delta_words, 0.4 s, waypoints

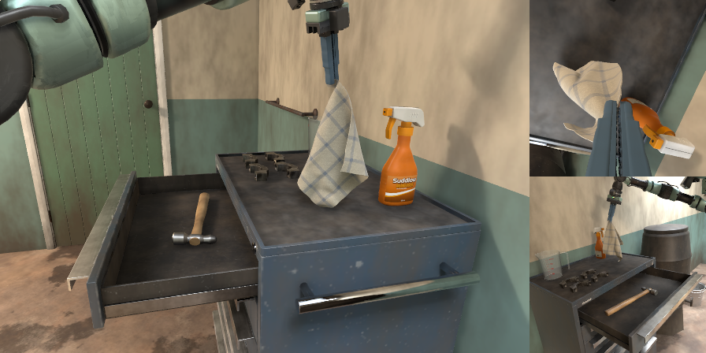R 143 14 749, 19 95 26, 79 -30 53, 2. Camera 405, 0 30 95, 100 -2 0

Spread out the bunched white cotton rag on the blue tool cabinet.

R right 13 up 31 away 24 tipaway 4 ccw 13 tipright 9 close 1
